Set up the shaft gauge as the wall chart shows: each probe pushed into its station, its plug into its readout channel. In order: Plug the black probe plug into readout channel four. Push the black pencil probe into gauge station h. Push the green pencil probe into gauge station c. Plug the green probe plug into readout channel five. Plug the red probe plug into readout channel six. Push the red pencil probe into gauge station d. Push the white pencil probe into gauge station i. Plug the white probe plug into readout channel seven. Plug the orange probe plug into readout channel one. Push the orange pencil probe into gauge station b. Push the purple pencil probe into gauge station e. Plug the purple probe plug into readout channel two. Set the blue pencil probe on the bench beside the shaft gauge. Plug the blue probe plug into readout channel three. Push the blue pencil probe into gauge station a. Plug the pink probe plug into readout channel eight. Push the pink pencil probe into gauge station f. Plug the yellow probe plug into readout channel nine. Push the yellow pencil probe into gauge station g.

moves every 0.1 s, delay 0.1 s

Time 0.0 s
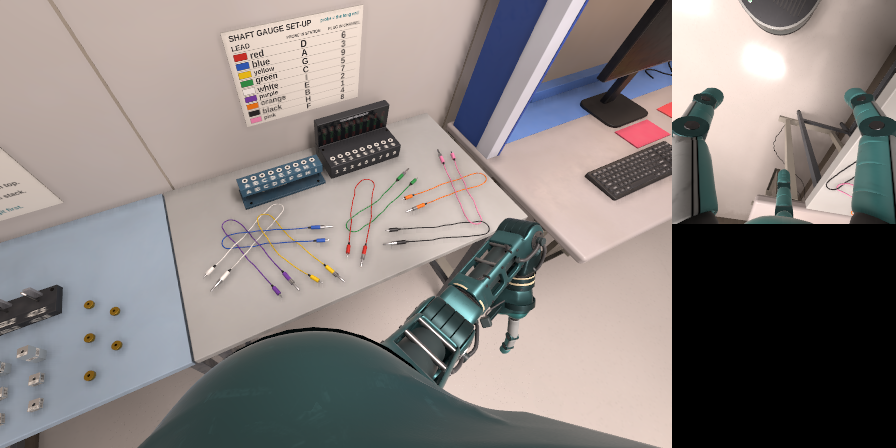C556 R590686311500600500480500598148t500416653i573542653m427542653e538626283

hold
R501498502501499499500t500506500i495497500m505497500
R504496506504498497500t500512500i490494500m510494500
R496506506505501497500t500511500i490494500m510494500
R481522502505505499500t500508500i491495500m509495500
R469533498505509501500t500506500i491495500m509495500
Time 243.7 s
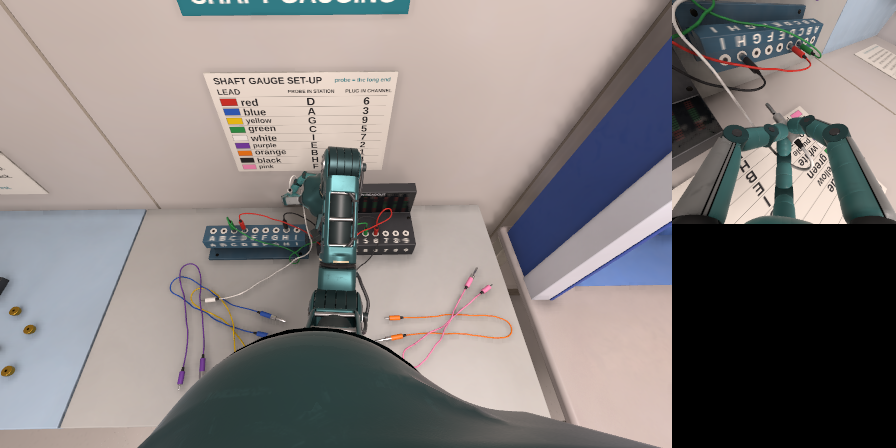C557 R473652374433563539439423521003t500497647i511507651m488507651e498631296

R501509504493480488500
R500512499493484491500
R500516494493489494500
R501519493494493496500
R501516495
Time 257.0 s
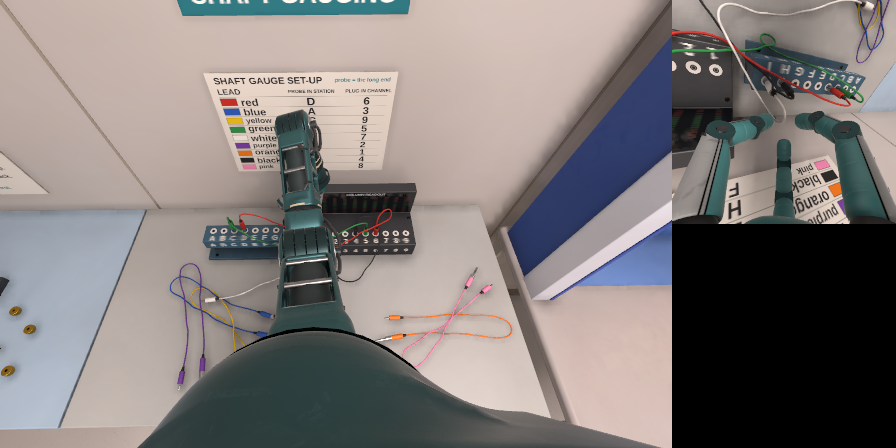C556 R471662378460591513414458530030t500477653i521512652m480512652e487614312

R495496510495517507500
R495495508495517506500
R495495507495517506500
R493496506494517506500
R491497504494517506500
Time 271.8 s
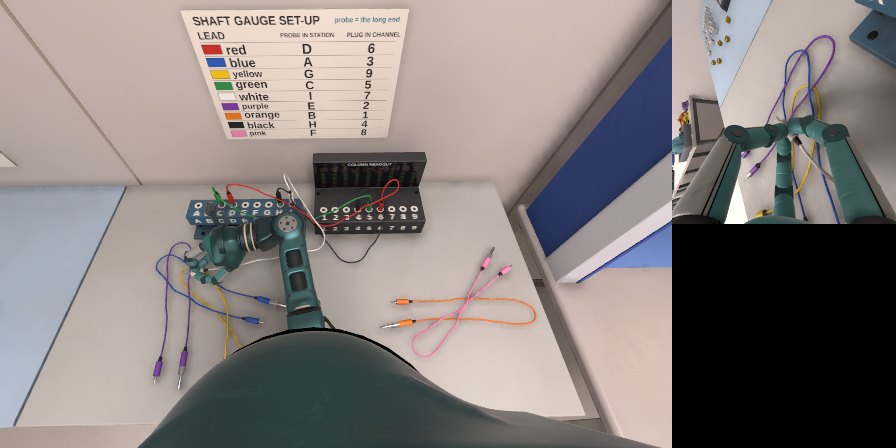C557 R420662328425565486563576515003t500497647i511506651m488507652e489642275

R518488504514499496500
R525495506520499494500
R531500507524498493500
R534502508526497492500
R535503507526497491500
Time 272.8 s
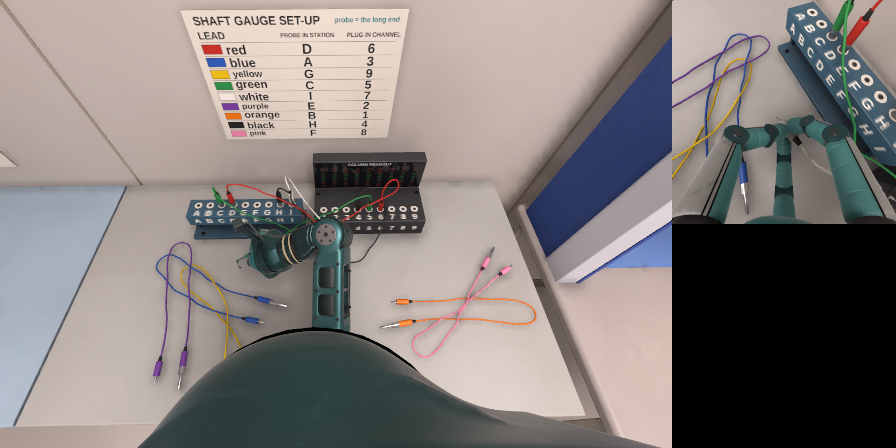C556 R455660337445571544574517565003t500497647i511506651m488507652e497646262

R539496503525498489500
R538495502525498489500
R538493502525498488500
R539491503526498488500
R539488503525497488500
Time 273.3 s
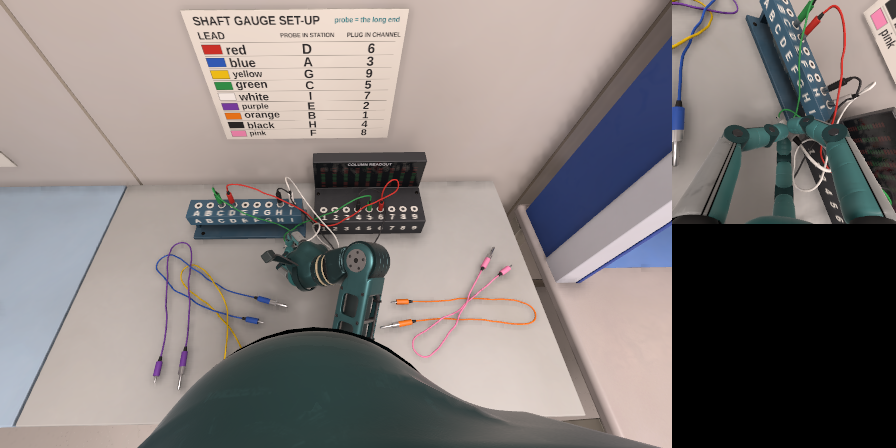C556 R477656339456553573570470565003t500497647i511506651m488507652e499648251

R539486503525497487500
R539485504524496486500
R540484504523496485500
R542483506522495484500
R543484509521494483500
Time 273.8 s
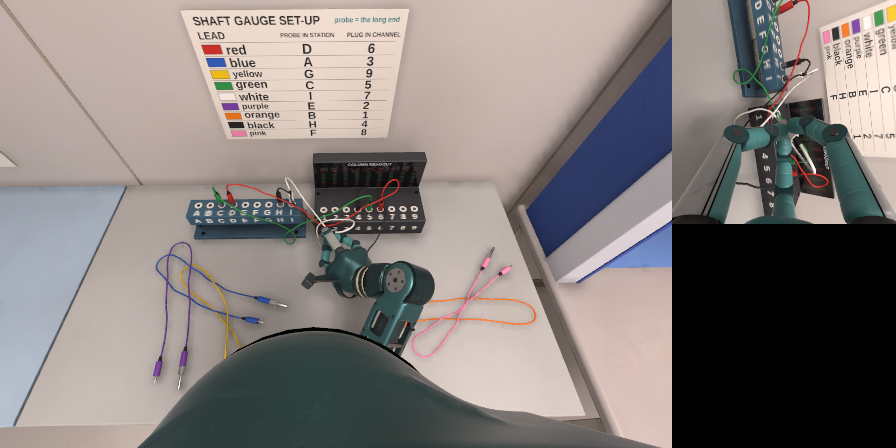C556 R499647341459528587551428547003t500497647i511506651m488507652e501648249

R545485513519493481500
R548486517517492480500
R550487523514490479500
R551488528511488478500
R547491532507485478500
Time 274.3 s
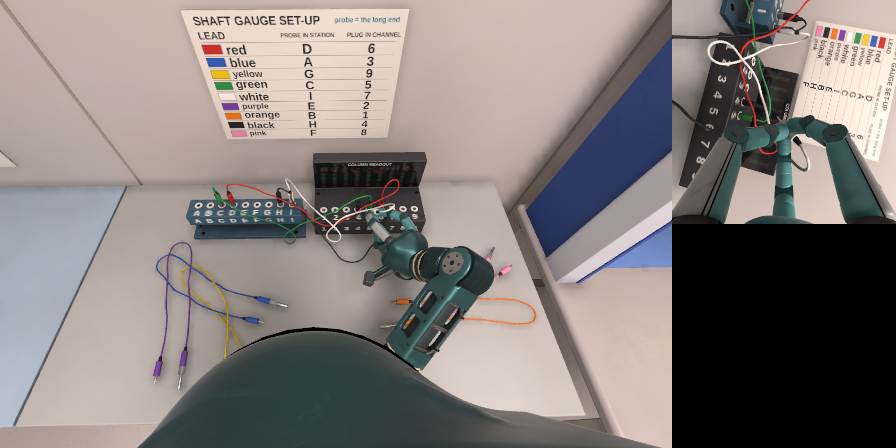C556 R526640352451518585512405527003t500497647i511506651m488507652e516643265

R541495534502484478500
R530501533497484479500
R520505530494483479500
R511508526491482480500
R504509522489482482500
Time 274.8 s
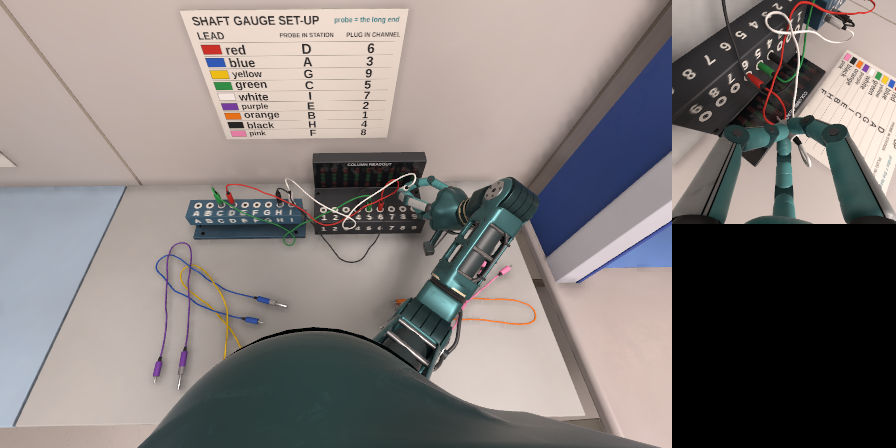C557 R541641368437543564467410528003t500497647i511506651m488507652e533626288

R499510517488482483500
R496510513487482484500
R494509508487484486500
R494510504489486488500
R495515502492489491500
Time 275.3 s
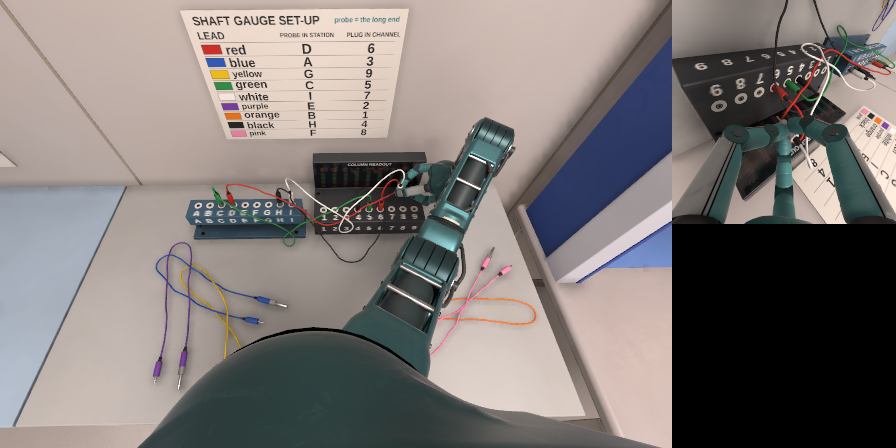C557 R539648373437571530435430530003t500497647i511506651m488507652e532610305

R497520500494492494500
R499518499
R499513500
R500507500
R500503500
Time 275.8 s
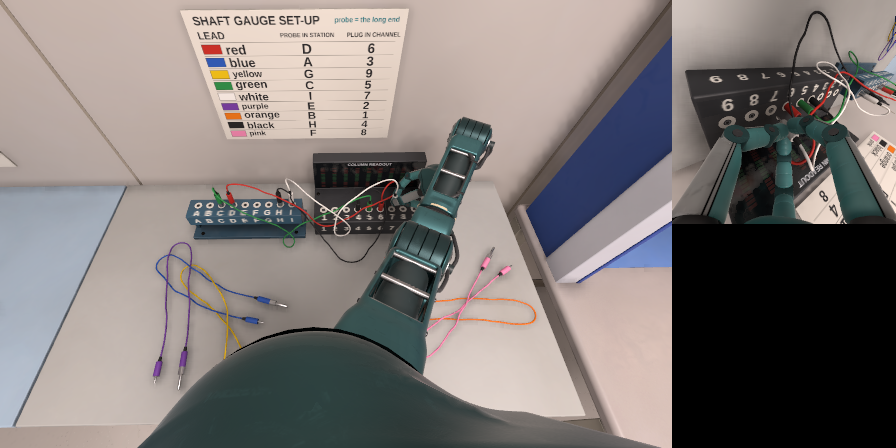C557 R538656373438576521430435529003t500497647i511506651m488507652e530608307

hold
hold
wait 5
R500502500501500500500
R500504499502499499500
R500505499
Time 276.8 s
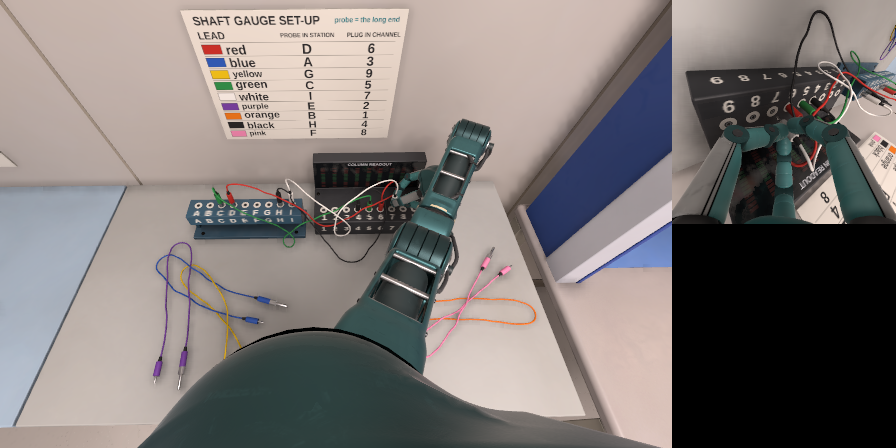C557 R538657373439576522430435528003t500497647i511506651m488507652e530610306

R499505500501500500500
R499505500
R500504500
R500504500
R500504500
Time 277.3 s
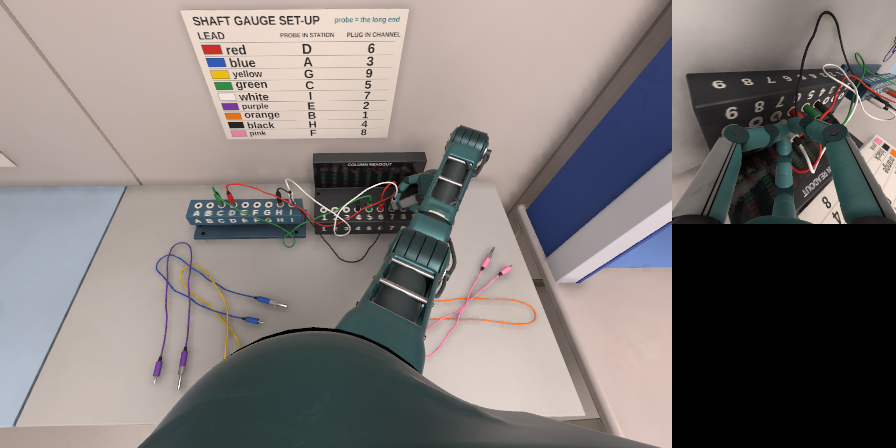C557 R538659373439576523429435527003t500497647i511506651m488507652e530611306

R500504500
R500504500
R500504500
R500504500
R499505501
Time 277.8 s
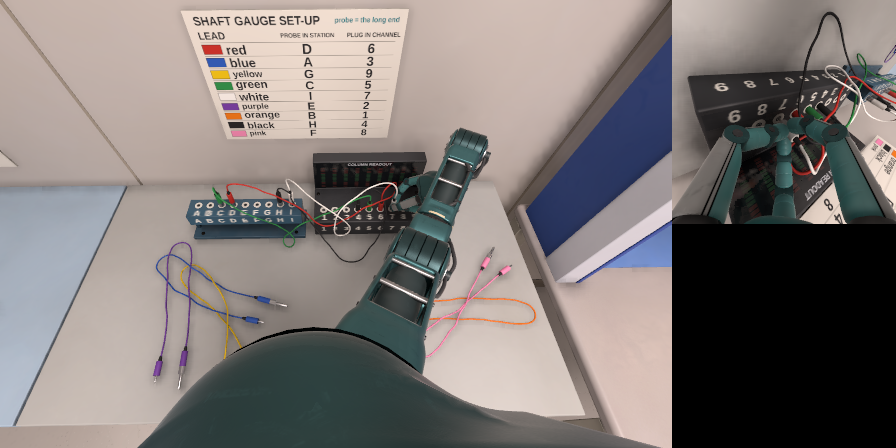C556 R538660373439575523429434526003t500497647i511506651m488507652e530611306

R499505501
hold
hold
R499501500
R499500500499500499500t500497501i489493493m512493493
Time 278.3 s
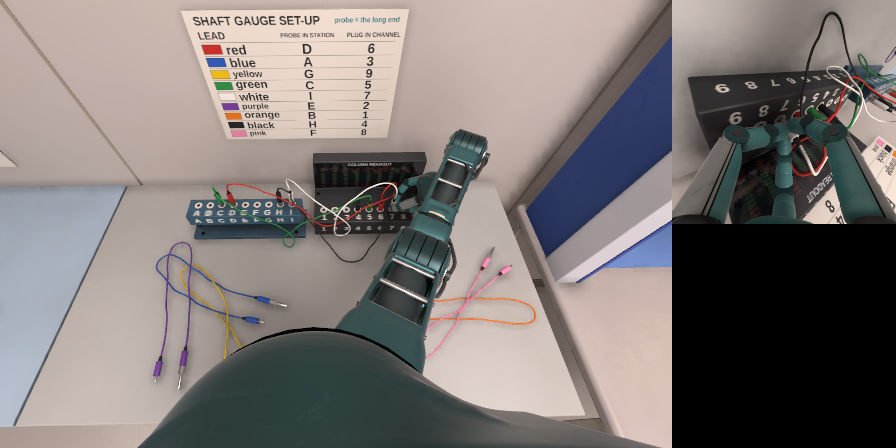C556 R538661373439575523429434526003t500497647i511506651m488507652e530611306

R499499500498500495500t500489504i499499498m502499498
R498498501497500491500t500483506i506503501m495503501
R497497501496500489500t500486504i507504501m494504500
R496496501495500489500i507504502m494503501
R496497502495500488500i503502501
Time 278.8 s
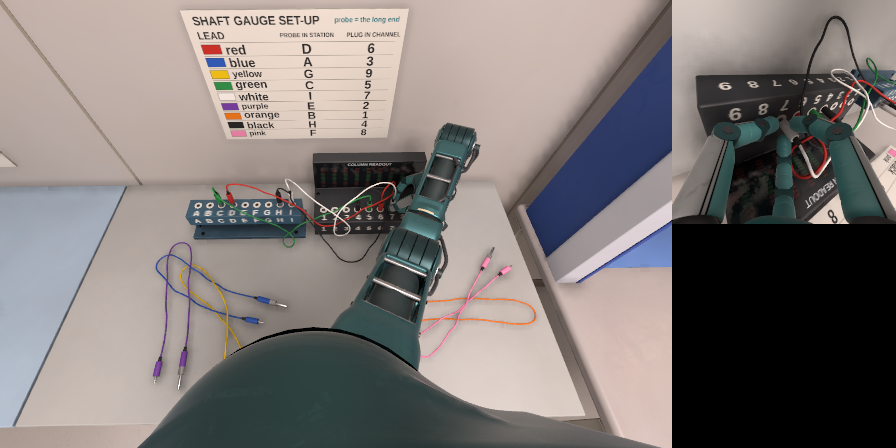C557 R538660373449584519421446530022t500481652i517510652m484510652e525611308

R496497503496500488500m499501500
R494498503496500489500i499500500
R494498502496500490500
R496498501497500493500
hold
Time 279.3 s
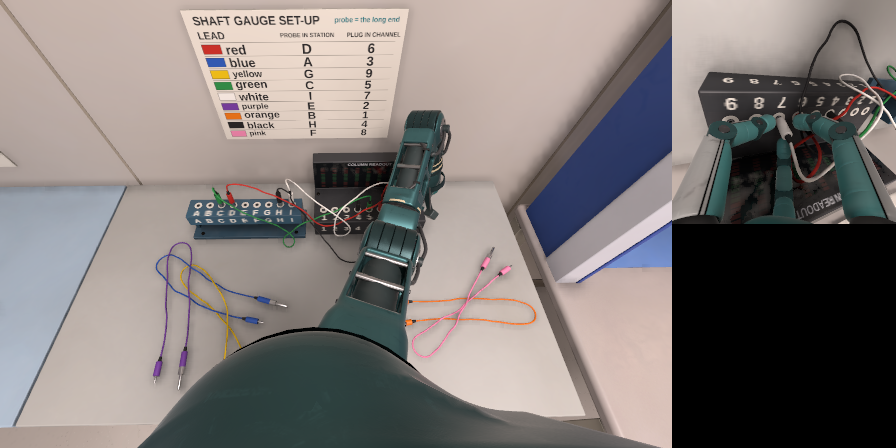C557 R536659374468594512412465533025t500479652i518510653m482511652e518611311

hold
hold
hold
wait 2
Rt500504500i495497500m504498500
hold
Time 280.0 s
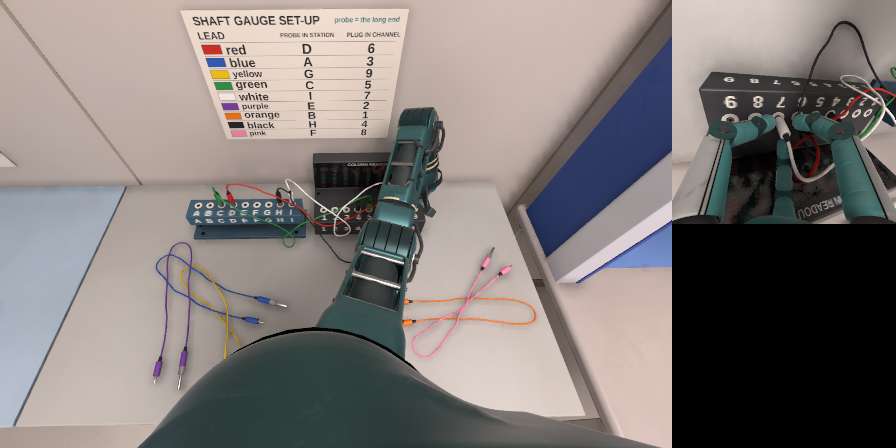C557 R536659374469594512412466533025t500479652i518510653m482511652e518611311

Rt500504500i495497500
Rt500504500i495497499m504498500
Rt500504500i495497499m504498500
Rt500502500i495497500m504498500
Rt500499500i501500500m504498500
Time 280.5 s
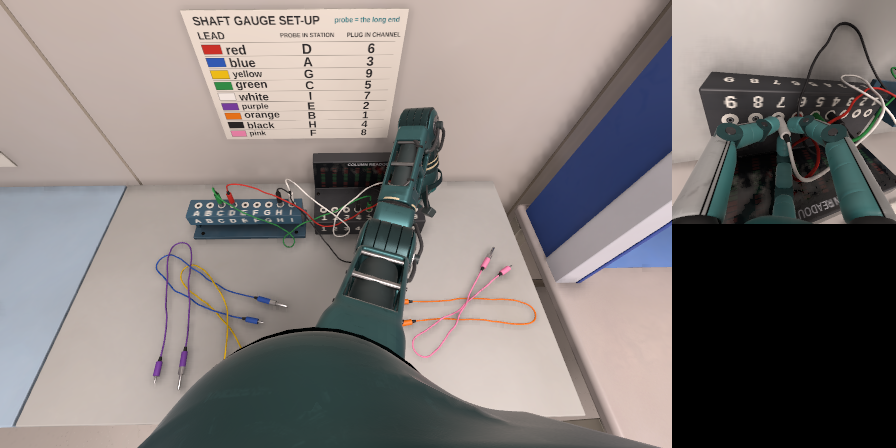C556 R536659374469594512412466533011t500485653i511506653m487507652e518611311

Rt500507497i492495495m508495496
Rt500519490i477487484m522487485
Rt500524486i472484478m527484479
Ri473484479m526485480
Rt500522487
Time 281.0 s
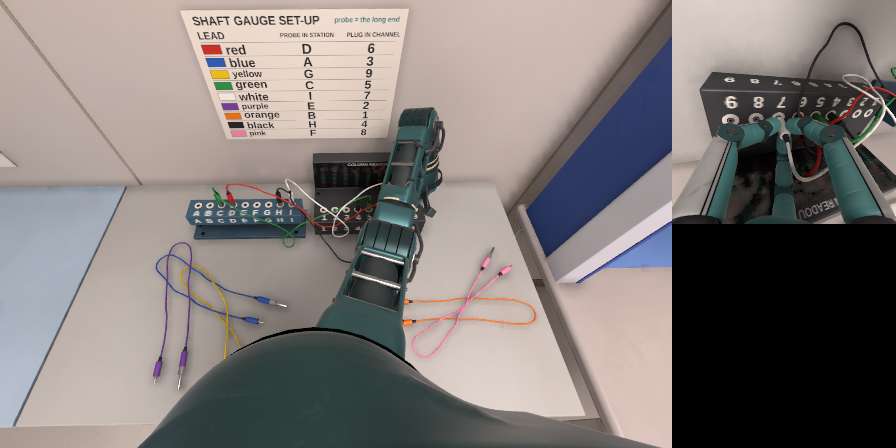C557 R536659373469594512412466534007t500487652i509505652m490506652e518611311

hold
hold
R499503501t500523486i472484478m527484479
R499507501t500526484i469482474m530483475
R499511500t500528482i466481470m533481471
